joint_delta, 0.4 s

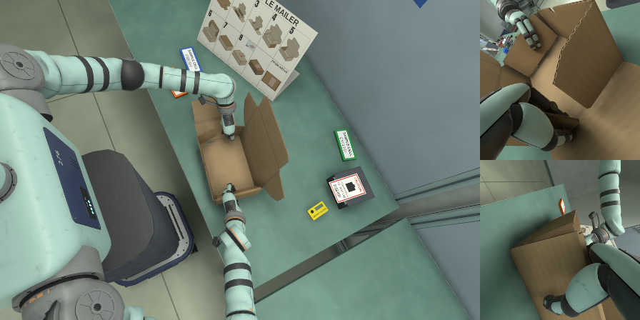R joints 43 54 -82 102 30 -6 -1, 401 -104 38, 45 20 -87, 6 97 25, 28, tips 10 22 104, 18 62 106, 3 63 103. L joints 42 24 -38 56 104 -82 -63, 488 121 14, 10 -1 -100, 18 98 1, 0, tips 8 -30 104, 19 -38 104, 3 -43 105. Torso joints 391. Base. Camera 231 -233 971, 25 24 -94, 89 -44 12

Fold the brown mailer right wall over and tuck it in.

R506500495496502504501472t508538482i500493501m500482491 L501485502463502505472500t505484495i498506497m500505497 B500500500
